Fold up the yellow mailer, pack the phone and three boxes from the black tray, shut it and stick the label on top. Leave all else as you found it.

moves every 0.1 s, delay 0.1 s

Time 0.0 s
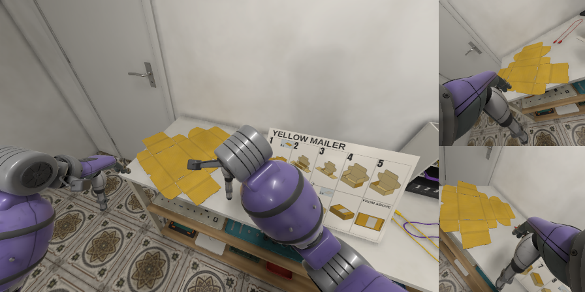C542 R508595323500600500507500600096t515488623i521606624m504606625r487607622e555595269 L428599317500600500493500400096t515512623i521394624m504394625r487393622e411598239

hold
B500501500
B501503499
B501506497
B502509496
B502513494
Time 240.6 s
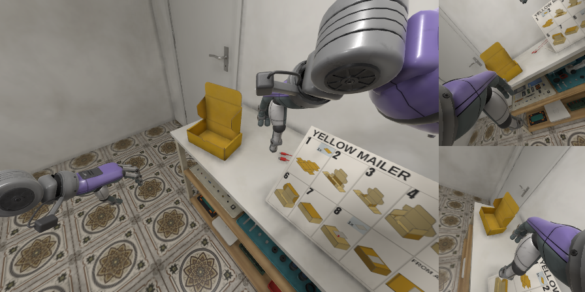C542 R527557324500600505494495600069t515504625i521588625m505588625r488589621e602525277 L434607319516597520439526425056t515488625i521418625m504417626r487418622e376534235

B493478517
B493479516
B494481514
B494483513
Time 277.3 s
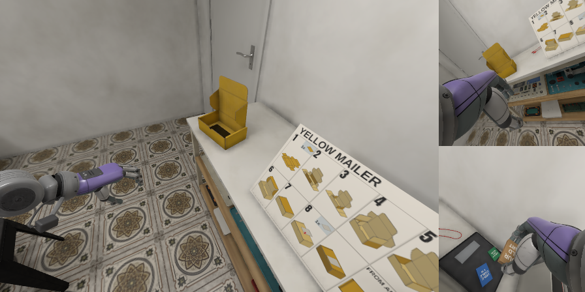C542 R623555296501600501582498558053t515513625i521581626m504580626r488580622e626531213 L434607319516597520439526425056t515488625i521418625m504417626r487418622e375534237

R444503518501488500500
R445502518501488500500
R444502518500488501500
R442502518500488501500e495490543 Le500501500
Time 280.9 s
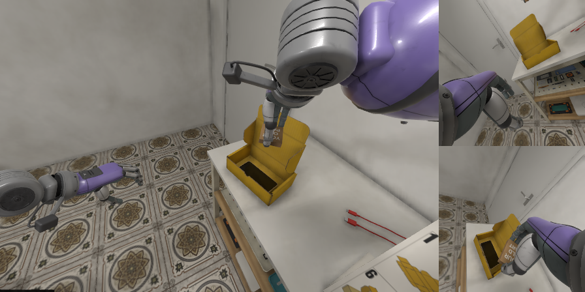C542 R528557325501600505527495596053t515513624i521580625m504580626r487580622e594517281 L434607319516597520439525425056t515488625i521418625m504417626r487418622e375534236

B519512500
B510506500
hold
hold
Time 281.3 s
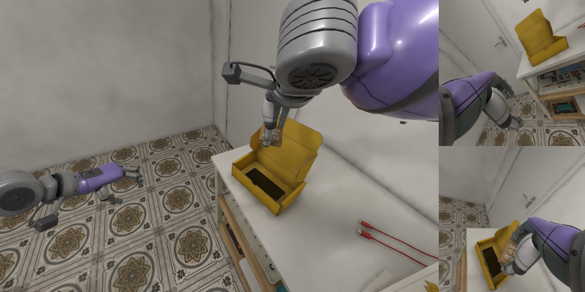C542 R528557325501600505528495596053t515513624i521580625m504580626r487580622e594518282 L434607319516597520439526425056t515488625i521418625m504417626r487418622e375534236

Rt501522497
hold
hold
hold
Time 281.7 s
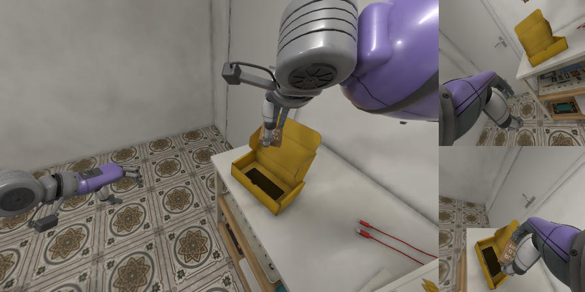C542 R527557325501600505527495596053t515513624i521581625m504580626r487580622e594518282 L434607319516597520439526425056t515488625i521418625m504417626r487418622e375534236

hold
R502515509499509500500
R504531520499517501500
R505539524499520501500
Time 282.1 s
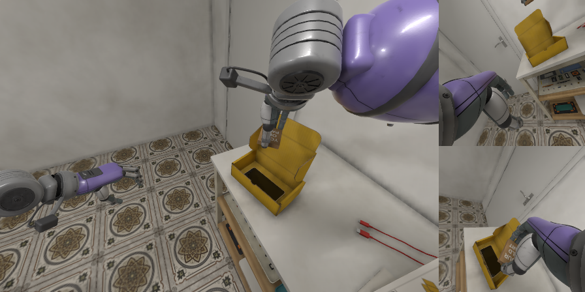C542 R528563329501600504539496592053t515513624i521581625m504580626r487580622e591521285 L434607319516597520439526425056t515488625i521418625m504417626r487418622e375534236

R506540524499521501500
R506539523499521501500e483518512
R506539523499521501500e482518511
R507540522499519501500e482520510
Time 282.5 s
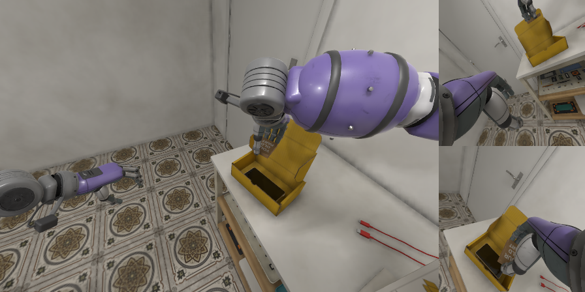C542 R531580340500600501566499575053t515513624i521581625m504580626r487580622e583529290 L434607319516597520439526425056t515488625i521418625m504417626r487418622e374534236

R507540520499516501500
R508545515500511500500
R508546509500505500500
R509547506e499522498
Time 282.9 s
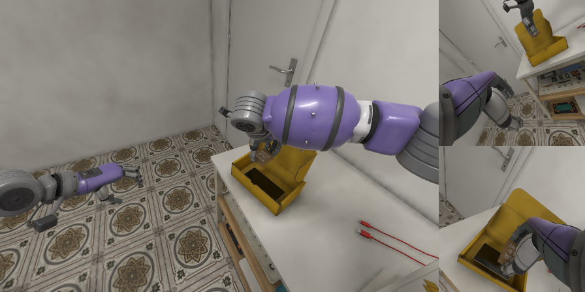C542 R534599346500600499578500563053t515513624i521581625m504580626r487580622e579540292 L434607319516597520439526425056t515488625i521418625m504417626r487418622e375533236

R511544506e500519497
R512540508501500500500e500518497
R512535509e499517497
R509533507e497516498
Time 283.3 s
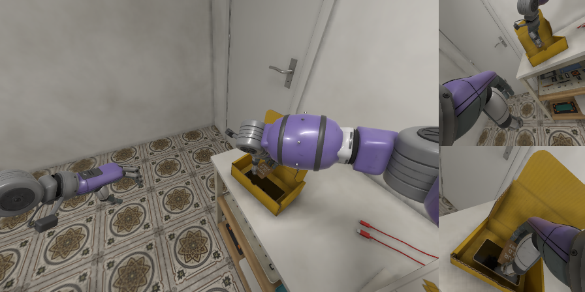C542 R539615349500600499578500562053t515513624i521581625m504580626r487580622e578546291 L434607319516597520439526425056t515488625i521418625m504417626r487418622e374534236

R505531503
R501527501
R500523501
R499517501
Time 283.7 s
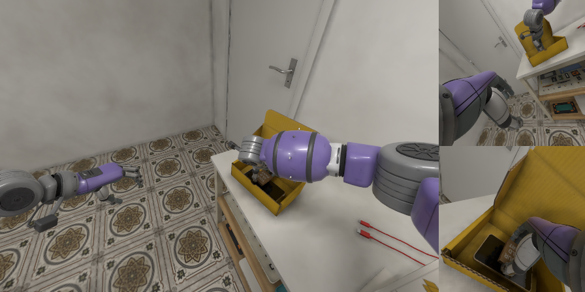C542 R540629351500600500578500563053t515513624i521581625m504580626r487580622e576554290 L434607319516597520439526425056t515488625i521418625m504417626r487418622e375534236

R499512500
R499507500
hold
hold
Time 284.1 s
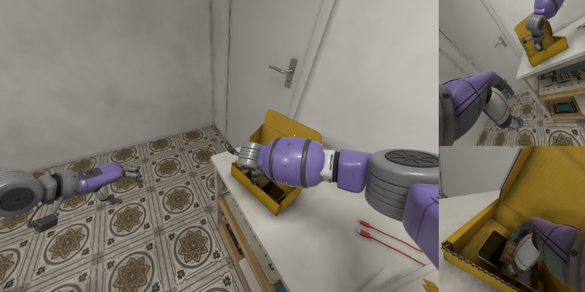C542 R540632351500600500578500563053t515513624i521581625m504580625r487580622e574556290 L434607319516597520439526425056t515488625i521418625m504417626r487418622e375534236

Rt500516498i500493499m500493498r500498500
Rt500506500i500498500m500498500r500499500
Rt500499500i500501500m500501500r500501500
Rt500499500i500501500m500501500r500502500
Rt500499500i500502500m500502500r500502500
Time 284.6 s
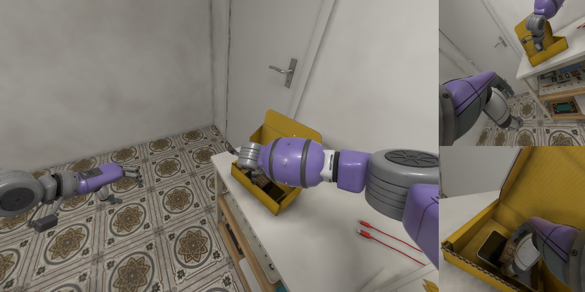C542 R540632351500600500578500563056t515511625i521582625m504581626r487580622e575556290 L434607319516597520439526425056t515488625i521418625m504417626r487418622e374534236

Rt500498500i500503500m500503500r500503500
Rt500496500i500504500m500504500r500504500
Rt500497500i500502500r500504500
Ri500501500
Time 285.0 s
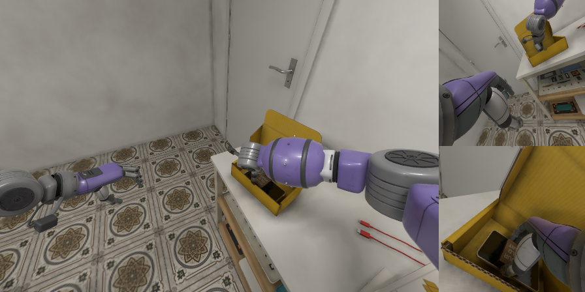C542 R540632351500600500578500563062t515508625i521585625m504585626r487584622e575556290 L434607319516597520439526425056t515488625i521418625m504417626r487418622e374534236

Rt500501500
R500497500t500501500
R500484501
R500468501e507481503
R498459498e509476503
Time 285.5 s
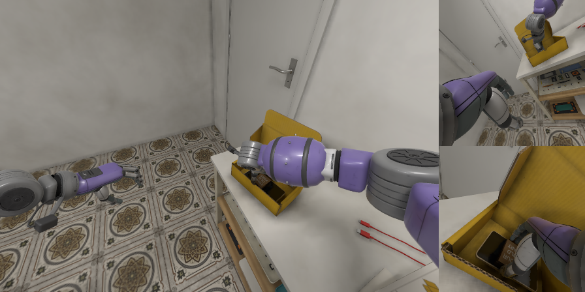C542 R540628351500600500578500563063t515508625i521585625m504586626r487586622e576552290 L434607319516597520439526425056t515488625i521418625m504417626r487418622e374533236

R495456494e509477502
R491453489e507477502
R487449484500499500500e506475501
R487447480500494499500e509472499
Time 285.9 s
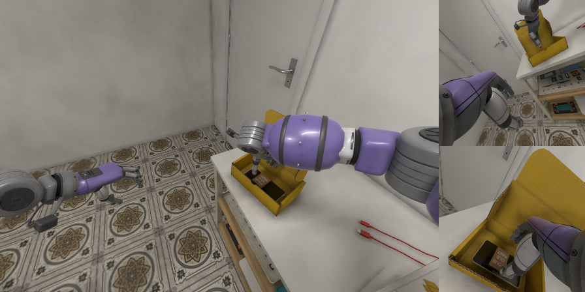C542 R537608347500600501578500563063t515508625i521585625m504586626r487586622e580542291 L434607319516597520439526425056t515488625i521418625m504417626r487418622e374533236

R489448478500488499500
R492449476501484499500
R493449476501481499500
R493448475501479498500e519470488
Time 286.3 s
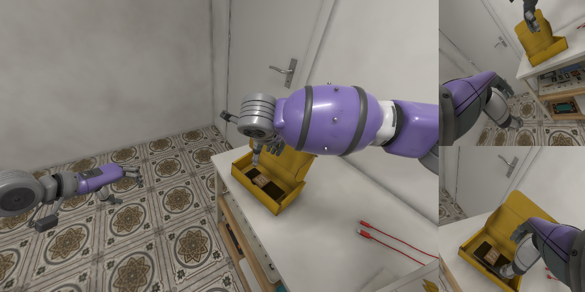C542 R533586338501600503565497576063t515508625i521585625m504586626r487586622e587531288 L434607319516597520439526425056t515488625i521418625m504417626r487418622e374534236

R493446474501479498500e517469487
R492446474501479498500e517472486
R493452477501480499500e514475486
R496470486501488499500
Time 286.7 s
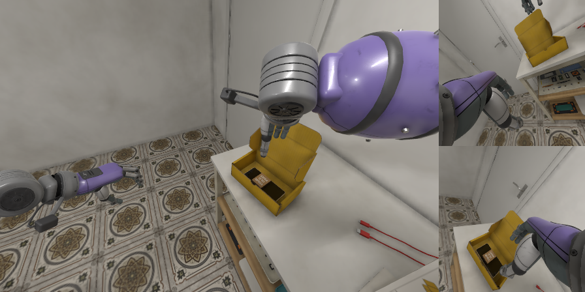C542 R530563327502600506538493592063t515508625i521585625m504586626r487586622e594519282 L434607319516597520439526425056t515488625i521418625m504417626r487418622e375534236

R498488495500495500500
hold
hold
B499500500
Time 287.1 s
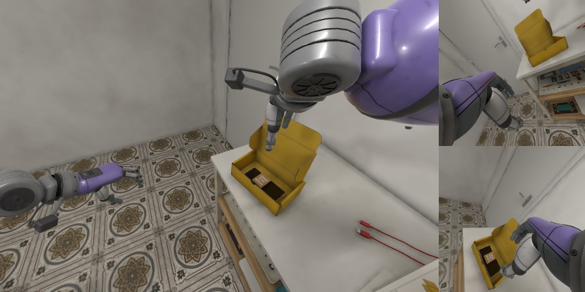C542 R529558325502600507531493595063t515508625i521585625m504586626r487586622e595517281 L434607319516597520439526425056t515488625i521418625m504417626r487418622e375534236

B495497500
B488492500
B478487500
R502499497 B469482500
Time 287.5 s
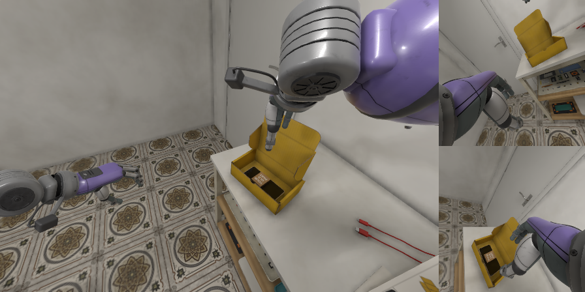C542 R530558325502600506531493595063t515508625i521585625m504586626r487586622e596517279 L434607319516597520439526425056t515488625i521418625m504417626r487418622e376533234

B461477501
B455473501
B450470500
B446467500
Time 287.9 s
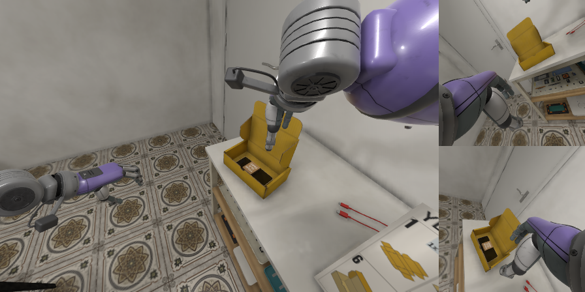C542 R529558325502600506531493595063t515508625i521585625m504586626r487586622e596517278 L434607319516597520439526425056t515488625i521418625m504417626r487418622e376534233

B443466501
B442465501
B441465500
B444466500
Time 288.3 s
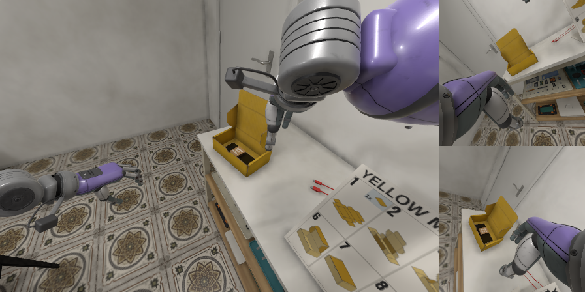C542 R529558325502600507531493595063t515508625i521585625m504586626r487586622e596517278 L434607319516597520439526425056t515488625i521418625m504417626r487418622e376534233

B447468501
B452471501
B458475500
B464479500
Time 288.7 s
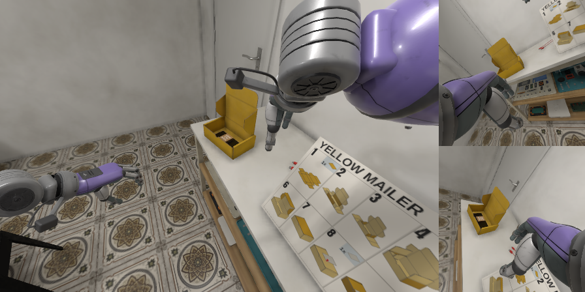C542 R529557325502600507531493595063t515508625i521585625m504586626r487586622e596517279 L434607319516597520439526425056t515488625i521418625m504417626r487418622e375534234

B472483500
B480488500
B489493500
hold
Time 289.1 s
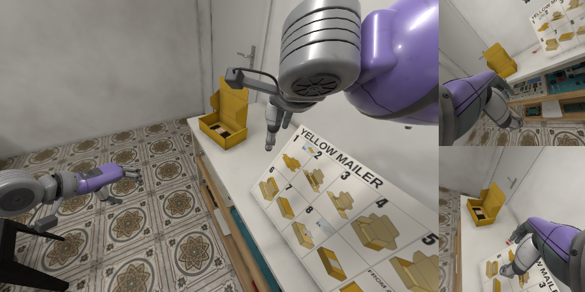C542 R529557325502600507531493595063t515508625i521585625m504586626r487586622e594517282 L433607319516597520439526425056t515488625i521418625m504417626r487418622e374534237

hold
hold
hold
hold
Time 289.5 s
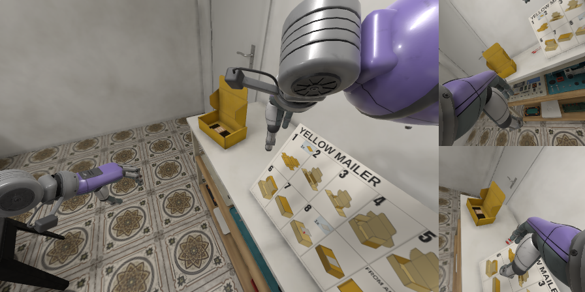C542 R529558325502600507531493595063t515508625i521585625m504586626r487586622e595517281 L434607319516597520439526425056t515488625i521418625m504417626r487418622e375534236

hold
hold
R522500494500498501500t500498500i500503500m500503500r500503500
R545499487499497501500t500492500i500508500m500508500r500508500
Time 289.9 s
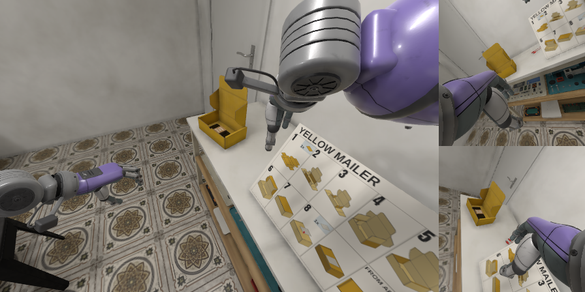C542 R530558324502600507531493595063t515508625i521586625m504586626r487586622e598518278 L434607319516597520439526425056t515488625i521418625m504417626r487418622e375534236

R555499484499496501500t500487500i500513500m500513500r500513500
R554499484499496501500t500484499i500515499m500516500r500513499e543510448
R553498484498496501500t500488499i500511499r500512499e538510443
R553498483498497501500e531511440
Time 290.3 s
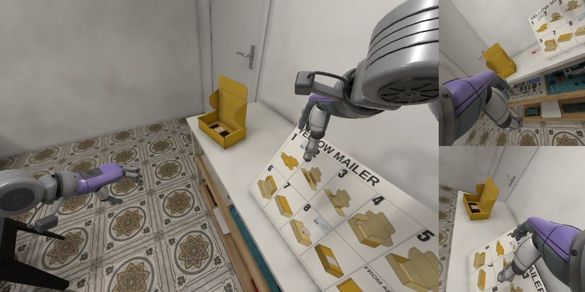C542 R553557318500600505525495597094t515492624i521602625m504601626r487600622e617523256 L434607319516597520439526425056t515488625i521418625m504417626r487418622e374534236

R553499484499497502500e524512441
R555498486499496502500m500501500e519512440
R554499486499496501500
R552500485498496501500
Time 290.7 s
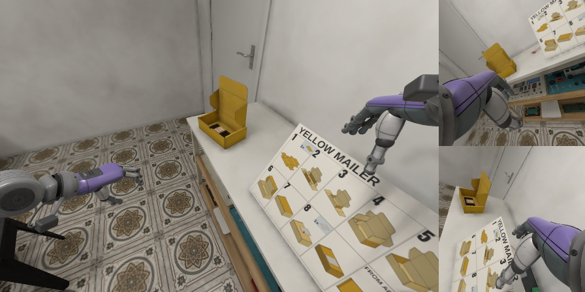C542 R576557311497600503520497598096t515489623i521605625m504605626r487606621e626528231 L434607319516597520439526425056t515488625i521418625m504417626r487418622e374534237

R553499484498496501500
R552499484499497501500
R550503484499497501500e499509464
R547509485499496501500e498510470
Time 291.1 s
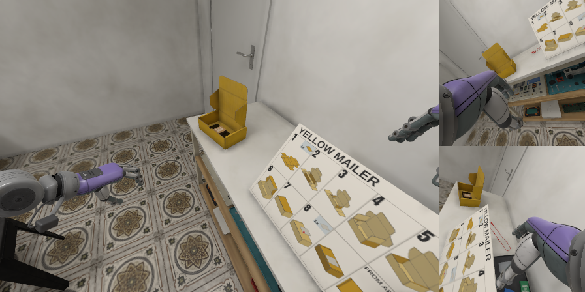C542 R599556304495600501515499599096t515489623i521605625m504605626r487606621e626532212 L434607319516597520439526425056t515488625i521418625m504417626r487418622e374534236

R543518486499496501500
R538525487499497500500
R531534488499498500500
R526540489499498501500
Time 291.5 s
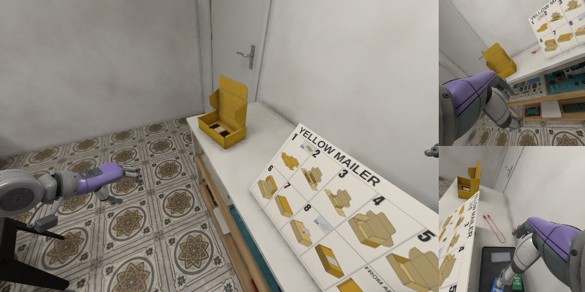C542 R615563299494600500510501600096t515489623i521605625m504605626r487606621e625534204 L434607319516597520439526425056t515488625i521418625m504417626r487418622e374534236

R524545490499497501500
R523550491e498505490
R522550492500498500500e499506495
R521550492500497501500
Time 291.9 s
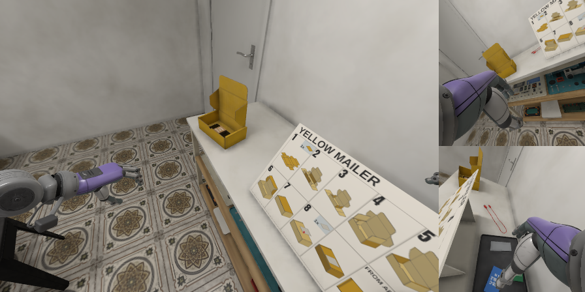C542 R627585294492600498506503600096t515489623i521605625m504605626r487606621e623536197 L434607319516597520439526425056t515488625i521418625m504417626r487418622e374534236

R520549490499497501500
R518545490499498500500
R512528493
hold
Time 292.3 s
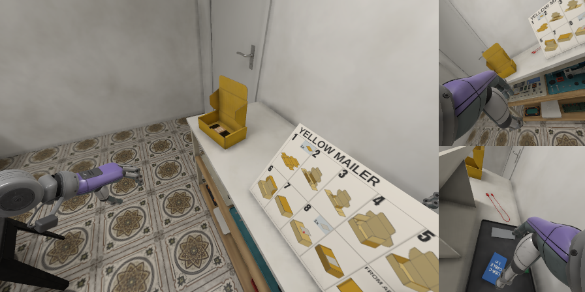C542 R635605290491600496502504600096t515489623i521605625m504605626r487606621e624536199 L434607319516597520439526425056t515488625i521418625m504417626r487418622e374534236

hold
hold
hold
hold
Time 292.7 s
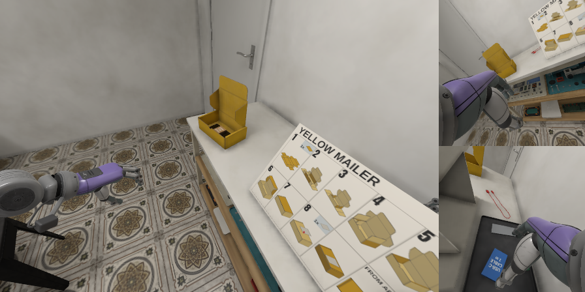C542 R635606290491600497502504600096t515489623i521605625m504605626r487606621e624536199 L434607319516597520439526425056t515488625i521418625m504417626r487418622e374534236

R500500501
hold
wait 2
R499514501
R498529501
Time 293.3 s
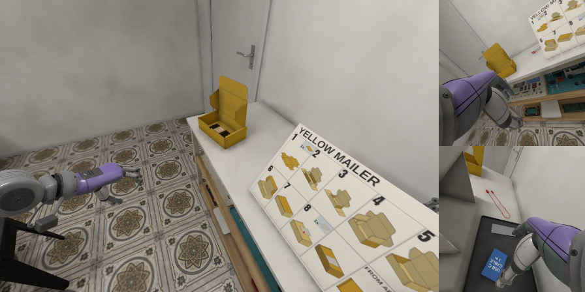C542 R635606290492600497502503600096t515489623i521605625m504605626r487606621e624536200 L434607319516597520439526425056t515488625i521418625m504417626r487418622e375534236

R499534500
R499533499
R499531500
R500529500
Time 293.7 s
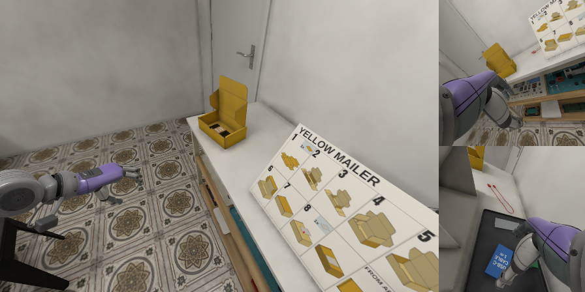C542 R635621290491600496502504600096t515489623i521605625m504605626r487606621e625536206 L434607319516597520439526425056t515488625i521418625m504417626r487418622e374534236

R500524500
R500520499
R500517499
R500515499
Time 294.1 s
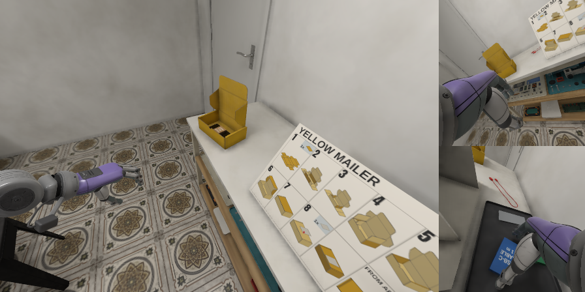C542 R635631290491600496502504600096t515489623i521605625m504605626r487606621e626537212 L434607319516597520439526425056t515488625i521418625m504417626r487418622e374534236

R501509499
R500503500
hold
hold
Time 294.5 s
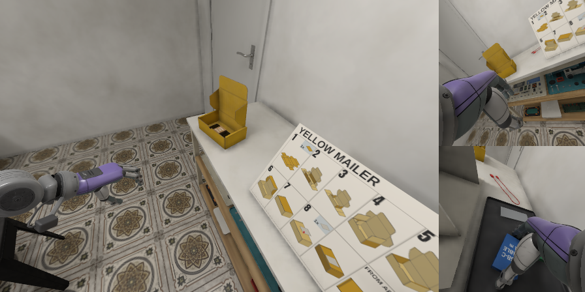C542 R635634290492600497502503600096t515489623i521605625m504605626r487606621e626537214 L434607319516597520439526425056t515488625i521418625m504417626r487418622e375534236

Rt500509501i500495501m500495500r500494500
Rt500515501i500489501m500490500r500488500
Rt500515501i500487501m500489500r500487500
Rt500505500i500490500m500488500r500489500
Rt500504501i500500501m500501500r500499500
